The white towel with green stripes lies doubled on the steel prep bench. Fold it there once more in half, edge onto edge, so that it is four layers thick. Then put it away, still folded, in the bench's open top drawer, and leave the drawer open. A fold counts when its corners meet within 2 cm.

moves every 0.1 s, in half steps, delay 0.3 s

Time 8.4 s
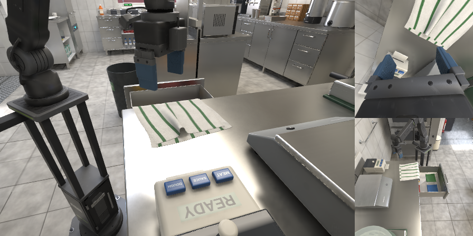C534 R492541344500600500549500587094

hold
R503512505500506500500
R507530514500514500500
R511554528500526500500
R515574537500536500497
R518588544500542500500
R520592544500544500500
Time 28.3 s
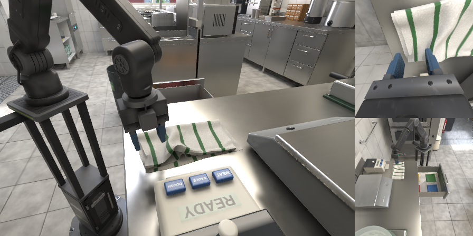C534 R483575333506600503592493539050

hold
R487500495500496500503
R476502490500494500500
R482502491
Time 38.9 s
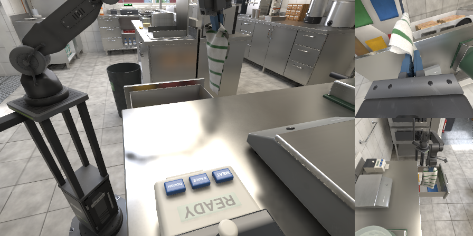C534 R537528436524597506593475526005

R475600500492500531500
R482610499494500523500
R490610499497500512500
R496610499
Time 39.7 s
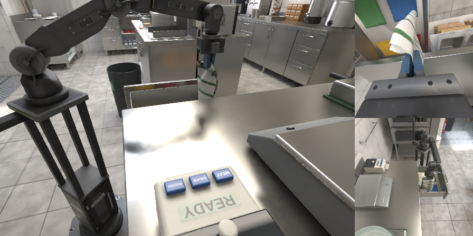C534 R531564436500600500596500527005

R446570484
R439564482
R435562481
R432560483
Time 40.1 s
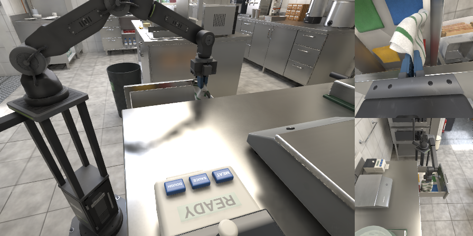C534 R524587434500600500596500527005

R432558483
R431560480500500502500
R431560480499500504500
R431560480498500510500
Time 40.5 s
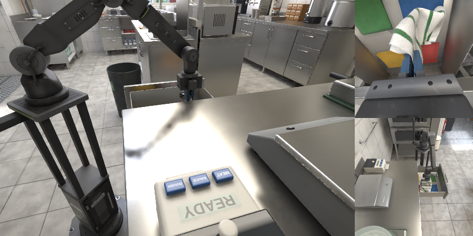C534 R510600430500600500596500527005

R429558480497500514500
R427556479496500515500
R428556482496500515500
R446554486497500512500
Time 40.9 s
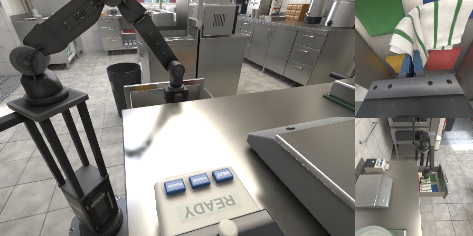C534 R497612426497600499596503527005

R468548490499500506500
R483544494499500504500
R492542498
R500534500
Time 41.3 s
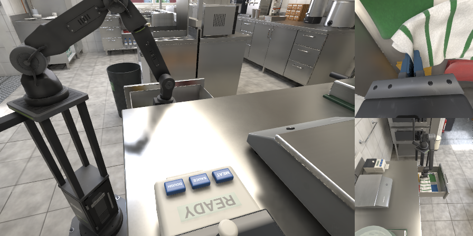C534 R482625422487599496595514527005

R500526500
R500516500
hold
hold
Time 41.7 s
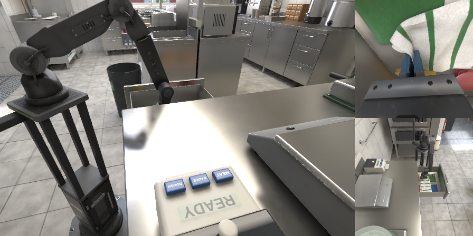C534 R481633422485599496595515527005

hold
R500498500500500500519
hold
hold
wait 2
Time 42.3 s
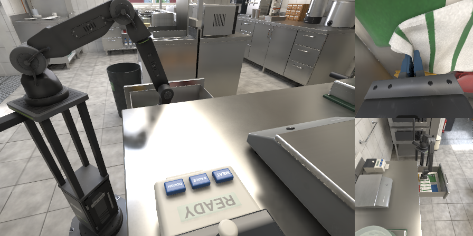C534 R481635422486599496595515527005

hold
hold
hold
R486500497
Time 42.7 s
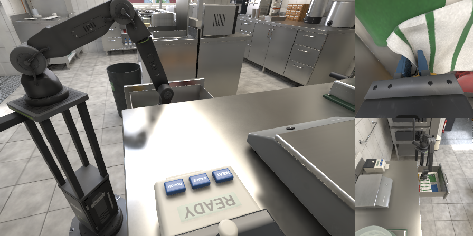C534 R481634422486599496595515527024

R471502491500502500500
R462502488
R459498490
R465476491
R475452494500500500506
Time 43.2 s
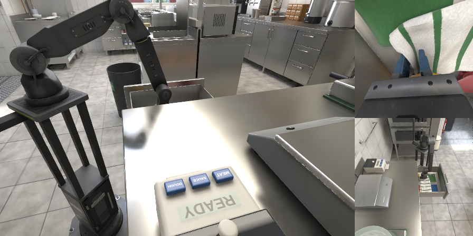C534 R478635421486599496595515527024

R496428501
R516416508500500498519
R539414516501500494500
R553418520501500494524
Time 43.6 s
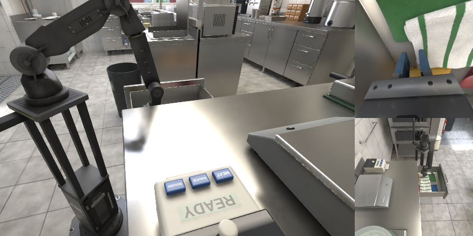C534 R470630419486599496595514526024

R558418523501500494500
R558418523501500494520
R560418524502500492500
R560418524502500492519
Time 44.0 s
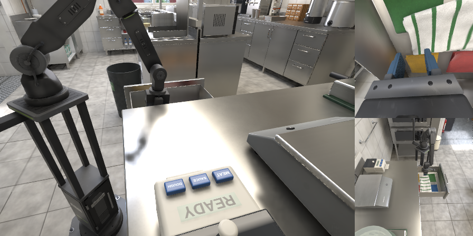C534 R477611422489599497596511526051

R560418524502500492500
R558422523502500492514
R552430522501500494500
R543442517501500494500
